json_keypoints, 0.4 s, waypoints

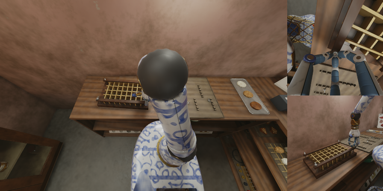R 371 124 93, 0 0 -100, 98 -22 0, 7, tips 0 -15 145, 15 8 146, -2 1 138. Base. Head 0 57. Camera 10 152 728, 54 0 -84, 0 -100 0
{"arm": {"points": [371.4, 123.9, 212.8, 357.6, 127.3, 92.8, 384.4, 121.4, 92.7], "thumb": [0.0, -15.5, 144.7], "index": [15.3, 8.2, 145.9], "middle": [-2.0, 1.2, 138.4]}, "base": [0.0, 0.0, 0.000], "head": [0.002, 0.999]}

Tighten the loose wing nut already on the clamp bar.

{"arm": {"points": [364.2, 124.0, 212.9, 358.1, 132.2, 92.9, 369.6, 115.8, 92.9], "thumb": [0.0, -3.9, 139.5], "index": [-4.0, -0.9, 134.6], "middle": [0.8, -0.6, 137.6]}, "base": [0.1, -0.1, 0.000], "head": [0.003, 0.999]}
